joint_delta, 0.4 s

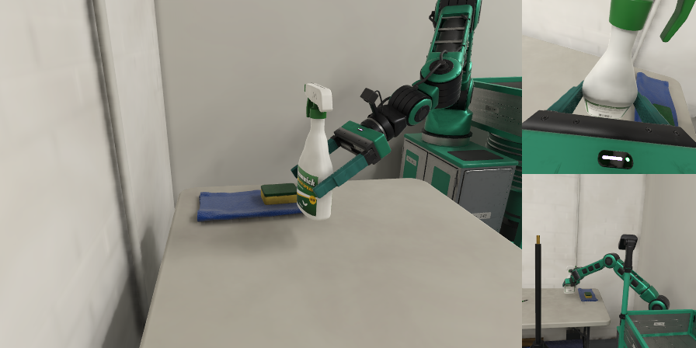R joints -53 50 2 76 37 2 22, 946 534 881, 83 17 -53, 20 -98 0, 103. Camera 1121 1230 1169, -10 -93 -36, -99 11 0

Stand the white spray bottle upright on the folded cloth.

R560491487509463493489490
